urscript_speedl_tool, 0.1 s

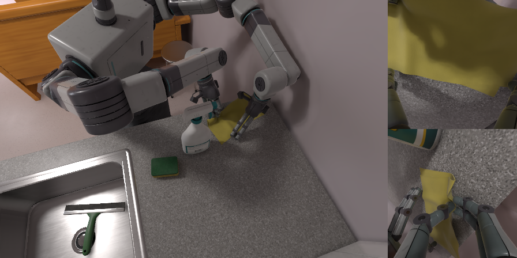R 89 666 425, 33 87 -37, -58 50 64, 0, tips 0 -4 146, 12 9 147, -12 8 146. L 223 691 401, -4 100 -4, 67 6 74, 126, tips 0 102 125, 12 -102 129, -12 -102 129. Camera 1602, -1 88 47, 100 1 0

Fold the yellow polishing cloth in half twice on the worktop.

speedl(in_tool([0.000, 0.000, 0.000, 0.00, 0.00, 0.00]), a=5) # right
rq_move(255) # right
set_thumb([0.000, 0.000, 0.000]) # right
set_index([0.000, 0.000, 0.000]) # right
set_middle([0.000, 0.000, 0.000]) # right
speedl(in_tool([-0.019, -0.004, -0.002, 0.00, 0.00, 0.00]), a=5) # left
rq_move(0) # left
set_thumb([0.000, 0.000, 0.000]) # left
set_index([0.000, 0.000, 0.000]) # left
set_middle([0.000, 0.000, 0.000]) # left
